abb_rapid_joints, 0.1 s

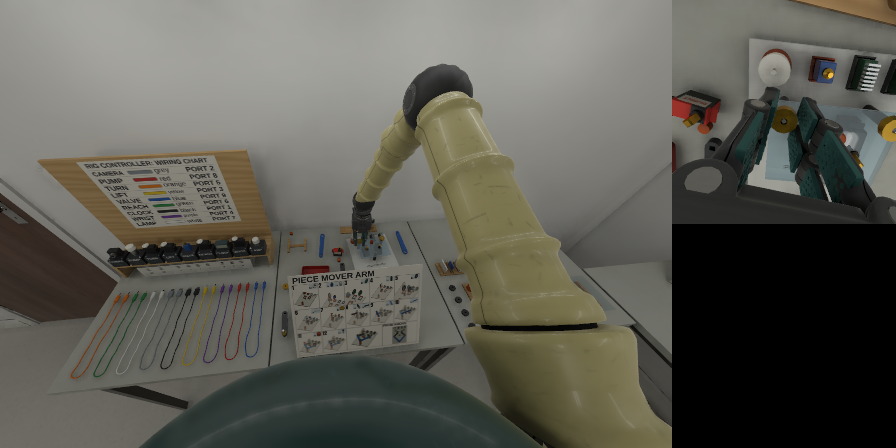R joints 113 1 7 88 -16 -26 21, 797 -175 71, 0 0 -100, -10 -100 0, 21. Torso joints 780. Base. Head -5 45. Camera 131 -8 851, 70 -6 -71, -9 -100 0
MoveAbsJ [113.1,1.4,6.8,88.2,-15.7,-26.0,21.0], vmax, fine, tool0;
g_MoveTo 21.5;
Set_torso [780.0];
Set_base [0.0,0.0,0.0];
Set_head [-5.1,45.0];

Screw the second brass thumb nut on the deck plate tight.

MoveAbsJ [113.1,1.5,6.8,88.2,-15.7,-26.0,21.0], vmax, fine, tool0;
g_MoveTo 36.6;
